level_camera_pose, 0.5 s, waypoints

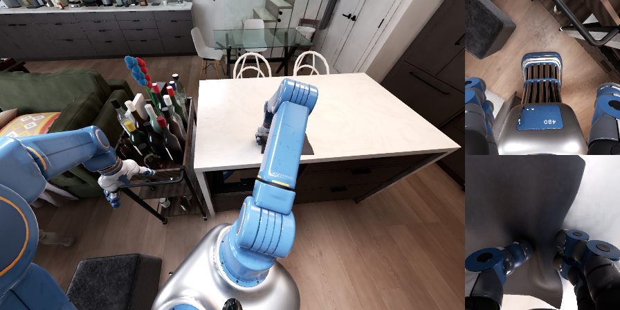R 188 661 616, 0 100 0, -100 0 -3, 23, tips 0 -23 116, 15 22 118, -15 23 118. L -343 489 242, 0 100 0, 64 0 77, 115, tips 0 72 116, 15 -71 117, -15 -71 117. Camera 684, 0 79 61, 100 0 0
R547665404500600500400500497023t500500500i500500500m500500500 L414622310500600500564500577115t500500500i500500500m500500500

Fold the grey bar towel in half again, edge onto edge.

R549666404500600500400500497006t500508500i500490500m500490500 L414622311
